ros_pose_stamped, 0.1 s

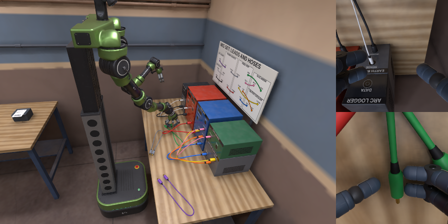R 508 125 4, 0 6 -100, -99 12 0, 26, tips 0 -22 130, 12 21 131, -12 21 131. L 481 494 309, 34 -7 -94, 20 98 0, 60, tips 0 39 137, 12 -38 138, -12 -38 138. Base. Camera 145 -1143 1061, 20 80 -56, 98 -21 4
right_pose: {position: {x: 0.5084, y: 0.1253, z: 0.0038}, orientation: {x: -0.662, y: 0.749, z: 0.020, w: 0.020}}
right_gripper: {position: 0.0261}
right_thumb: {thumb_x: 0.0000, thumb_y: -0.0221, thumb_z: 0.1296}
right_index: {index_x: 0.0115, index_y: 0.0210, index_z: 0.1310}
right_middle: {middle_x: -0.0115, middle_y: 0.0211, middle_z: 0.1305}
left_pose: {position: {x: 0.4806, y: 0.4941, z: 0.3093}, orientation: {x: 0.102, y: 0.979, z: -0.018, w: 0.174}}
left_gripper: {position: 0.0601}
left_thumb: {thumb_x: 0.0000, thumb_y: 0.0391, thumb_z: 0.1370}
left_index: {index_x: 0.0115, index_y: -0.0381, index_z: 0.1382}
left_middle: {middle_x: -0.0115, middle_y: -0.0381, middle_z: 0.1384}
base: {forward: 0.0000, left: 0.0000, turn_left: 0.000}

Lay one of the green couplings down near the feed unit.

right_pose: {position: {x: 0.5084, y: 0.1266, z: 0.0027}, orientation: {x: -0.662, y: 0.749, z: 0.020, w: 0.020}}
right_gripper: {position: 0.0256}
right_thumb: {thumb_x: 0.0000, thumb_y: -0.0221, thumb_z: 0.1297}
right_index: {index_x: 0.0115, index_y: 0.0209, index_z: 0.1311}
right_middle: {middle_x: -0.0115, middle_y: 0.0206, middle_z: 0.1301}
left_pose: {position: {x: 0.4807, y: 0.4942, z: 0.3092}, orientation: {x: 0.102, y: 0.979, z: -0.017, w: 0.174}}
left_gripper: {position: 0.0599}
left_thumb: {thumb_x: 0.0000, thumb_y: 0.0384, thumb_z: 0.1366}
left_index: {index_x: 0.0115, index_y: -0.0375, index_z: 0.1378}
left_middle: {middle_x: -0.0115, middle_y: -0.0374, middle_z: 0.1380}
base: {forward: 0.0000, left: 0.0002, turn_left: 0.000}
